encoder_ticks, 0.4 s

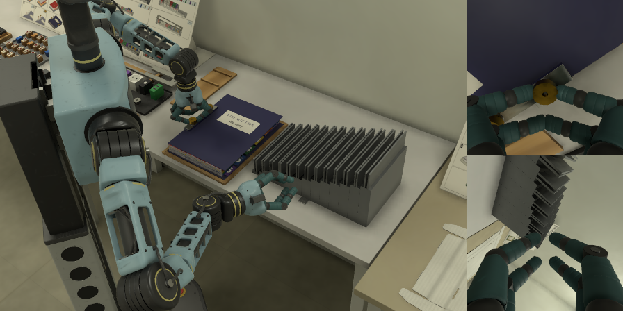R joints -9 64 -44 133 -60 -45 62, 442 -181 170, 96 23 -14, -5 65 76, 9, tips 19 -13 131, 19 13 131, -19 13 131, -19 -13 131. L joints -6 79 -28 130 58 -73 47, 298 309 44, -1 0 -100, -100 2 1, 17, tips 19 16 108, 19 -17 108, -19 -5 104, -19 5 104. Torso joints 750. Base. Camera 105 -1153 1211, 16 72 -67, 96 -27 -7
1941,2772,1550,3557,1366,1536,2753,9,19,-13,131,19,13,131,-19,13,131,-19,-13,131,1977,2950,1728,3532,2712,1223,2579,17,19,16,108,19,-17,108,-19,-5,104,-19,5,104,750,0,0,2048

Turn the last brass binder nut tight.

1941,2772,1550,3557,1365,1536,2754,9,19,-12,131,19,12,131,-19,13,131,-19,-12,131,2074,2904,1661,3506,2709,1184,1924,2,19,3,99,19,3,93,-19,5,96,-19,-5,96,750,0,0,2048
